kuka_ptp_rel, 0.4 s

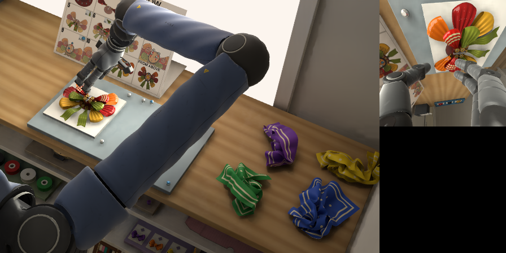R joints 116 22 -116 104 -44 26 8, 729 105 85, -8 41 -91, -98 11 14, 56, tips 0 -40 177, 15 38 178, -15 39 178. Torso joints 555. Camera -436 -730 1416, 63 27 -73, 47 -88 8

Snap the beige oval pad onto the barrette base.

PTP_REL {A1 5.37, A2 -5.69, A3 -1.60, A4 0.28, A5 -6.16, A6 -0.17, A7 2.83}
GRIP(56.1)
SET_index({index_x 0.0, index_y 0.6, index_z 1.0})
SET_torso({t1 -1.1})
